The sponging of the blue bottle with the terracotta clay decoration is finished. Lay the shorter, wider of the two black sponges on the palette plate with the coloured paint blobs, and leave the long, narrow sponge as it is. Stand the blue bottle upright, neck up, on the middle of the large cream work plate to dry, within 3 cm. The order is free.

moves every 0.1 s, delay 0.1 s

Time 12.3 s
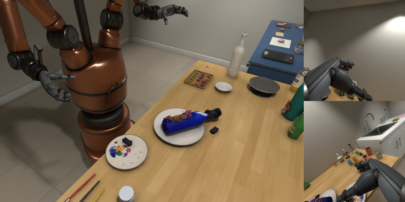C539 R423597394594530514509519402081t513490603i518589604m503589605r489590602e372513445 L524557475538522410414543474081t513510603i518411604m503411605r489410602e464508560

hold
R500501500 L500501500
R500506500e500507500 L500506500e500507500
R500513500e500514501 L500513500e499514501
R500519500e500520501 L500520500e500520500
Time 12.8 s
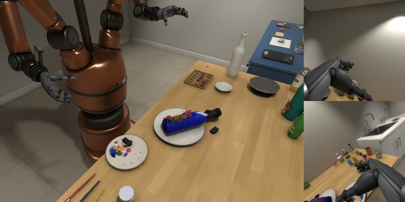C539 R423599394594530514509519402081t513490603i518589604m503589605r489590602e372514445 L524559475538522410414543474081t513510603i518411604m503411605r489410602e464509560

R500523500e500523497 L500523500e502522498
R500526500e499524495 L499526500e503522497
R500524500e499523496 L499524500e502521497
R499520500e500520500 L500520500e500520500
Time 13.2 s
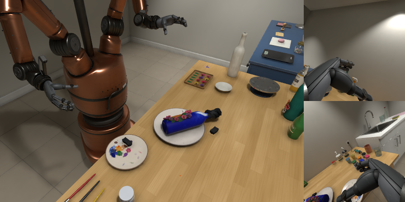C539 R423610394594530514509519402081t513490603i518589604m503589605r489590602e372523444 L524569475538522410414543474081t513510603i518411604m503411605r489410602e465518559

R500519501e501520501 L500519500e499520501
R500520501e500520501 L500519501e499521501
R500521500e500521500 L500520500e500521500
R500521500e500521499 L500521500e501521499
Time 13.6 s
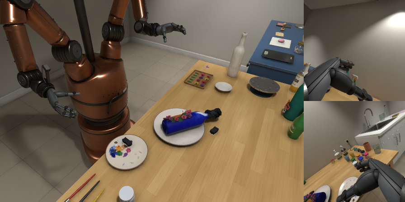C539 R423618395594530514509519402081t513490603i518589604m503589605r489590602e372532444 L524578475538522410414543474081t513510603i518411604m503411605r489410602e465527559

R500520500e500521500 L500521500e500521499
R500520500e500521501 L500521500e499521500
R500520500e500521501 L500520500e499521501
R500521500e500521500 L500520501e500521501
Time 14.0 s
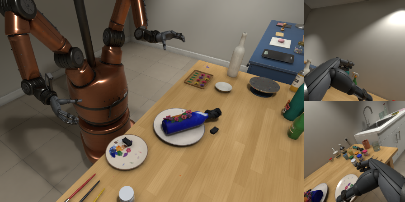C539 R423627394594530514509519402081t513490603i518589604m503589605r489590602e372541444 L524587475538522410414543474081t513510603i518411604m503411605r489410602e465536559

R500519500e500520502 L500518501e499521502
R500513500e501516507 L500513500e496519505
R499506500e501509506 L500506500e497511503
hold
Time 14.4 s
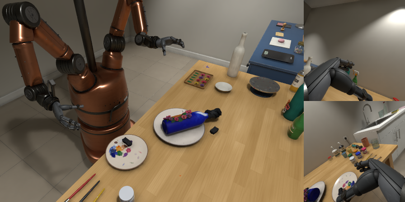C539 R423635394594530514509519402081t513490603i518589604m503589605r489590602e372549445 L524594475538522410414543474081t513510603i518411604m503411605r489410602e464545560

R500500500
hold
hold
L507509496504503497500t500498501i500502501m500502500r500502500
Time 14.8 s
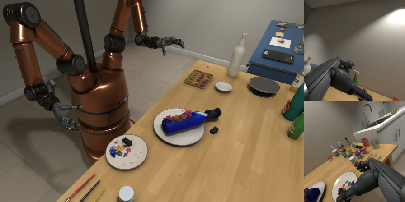C539 R423635394594530514509519402081t513490603i518589604m503589605r489590602e372550445 L524594475538522410414543474081t513510603i518411604m503411605r489410602e464545560

L515518491509506495500t500495501i500503501r500504500
L523526486513508493500t500482504i500510503m500506501r500504500
L526530483516510491500t500493502i500504501m500502500
L530535481519511489500t500502500i500500499m500502500
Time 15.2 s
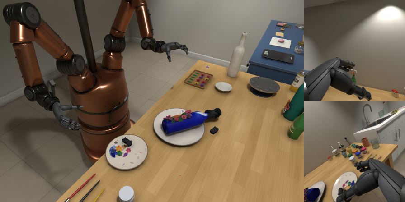C539 R423635394594530514509519402081t513490603i518589604m503589605r489590602e372550445 L531603471532532411416553489073t513501606i518417606m503414606r490414602e470547555

L534539479521513487500
L535541478522514487500
L535541478522513488500
L535540477521513488500
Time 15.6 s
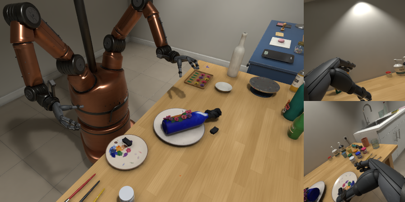C539 R423635394594530514509519402081t513490603i518589604m503589605r489590602e372550445 L545620462523554419428566523076t513506605i518418606m503415605r489414602e483556544

L535541476522513487500
L535541476522513487500
L534540476521513487500
L531537479519512488500
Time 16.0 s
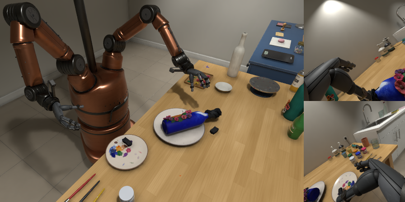C539 R423635394594530514509519402081t513490603i518589604m503589605r489590602e372550445 L560639452521574436449564557077t513506604i518418606m503415605r489414602e494569533

L527532481517511490500e514536475
L522525484514509492500
L517520487511507493500
L510511493506503496500
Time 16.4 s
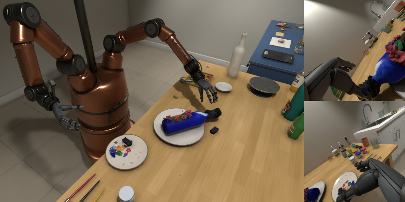C539 R423635394594530514509519402081t513490603i518589604m503589605r489590602e372550446 L571652445523584451468554578077t513506604i518418606m503415605r489414602e501585523

L503503497502501498500
hold
L499499500
L500500500
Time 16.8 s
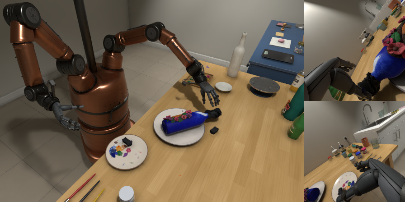C539 R423635394594530514509519402081t513490603i518589604m503589605r489590602e372550446 L573654444524585454471552581077t513506604i518418606m503415605r489414602e502589521

L501507496
L503515491
L505522487
L506525486
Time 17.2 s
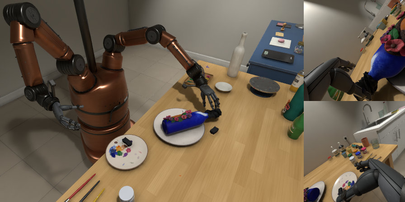C539 R423635394594530514509519402081t513490603i518589604m503589605r489590602e372550446 L574659441524585454471552581077t513506604i518418606m503415605r489414602e503592519

L506526487
L506524489
L505519491
L504515492
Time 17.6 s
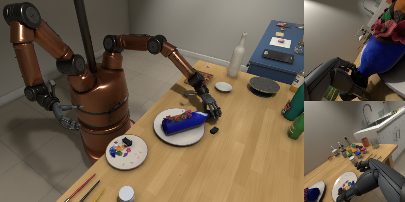C539 R423635394594530514509519402081t513490603i518589604m503589605r489590602e372550446 L577669436524586454471551581077t513506604i518418606m503415605r489414602e505605515

L502508495
L501503499
hold
hold
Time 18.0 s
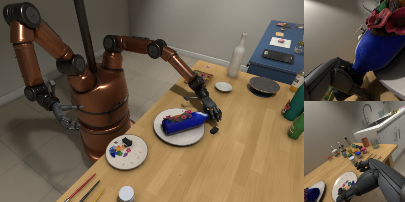C539 R423635394594530514509519402081t513490603i518589604m503589605r489590602e372550446 L578672434524585454471552581078t513507604i518418606m503415605r489414602e505611513

Li501493498m500506500r500506500
Li501500500m500517500r500516501
Li501517502m499514501r499517501
Li502517503m499516498r498517500
Li502517501m500516496r499516498
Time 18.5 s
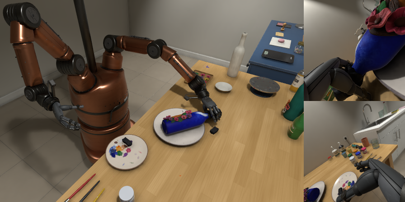C539 R423635394594530514509519402081t513490603i518589604m503589605r489590602e372550446 L578672434524585454471552580070t513507604i518420607m503428606r489427603e505611513

Lt501490500i500517499m501516496r500516497
Lt502486500i499517498m501515494r501515496
Li498517497m501514493r501515495
Li498516495m501514493r502515494
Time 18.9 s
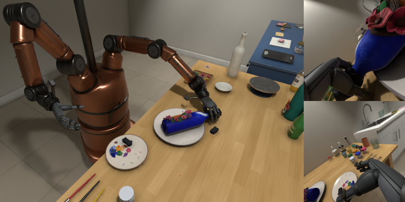C539 R423635394594530514509519402081t513490603i518589604m503589605r489590602e372550445 L578672434524585454471552581046t514502604i519443607m503444602r488442602e505611513

Li498514495m501513493r502514494
Li498515493m500513492r502514494
Li499515493r502514494
L500497500t497493501m500511493r502514493
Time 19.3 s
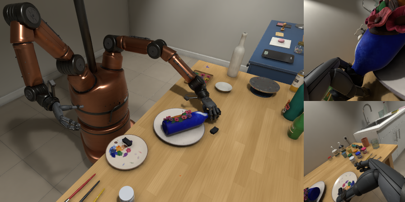C539 R423635394594530514509519402081t513490603i518589604m503589605r489590602e372550446 L577673434524585454471552581036t517500604i517454604m504448600r488446600e505611513

L499489500501499497500
L497478498503500492500
L492466497505502488500
L489459496507504486500
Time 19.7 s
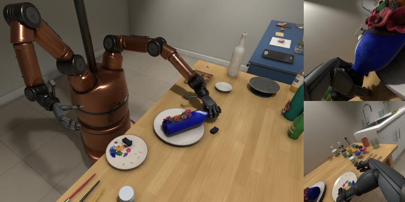C539 R423635394594530514509519402081t513490603i518589604m503589605r489590602e372550446 L577669434529585456474552582037t518503604i520457603m505450599r489448599e504606513

L486456495508505485500
L486457495509506485500
L486458495511506485500
L486460496512506486500
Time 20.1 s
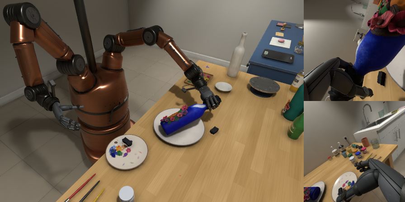C539 R423635394594530514509519402081t513490603i518589604m503589605r489590602e372550445 L573651432545581463490546588037t520503604i520457603m505450599r489450599e498590513

L486462497511505487500
L486465497511504486500
L486468497512503486500
L485470496512501485500
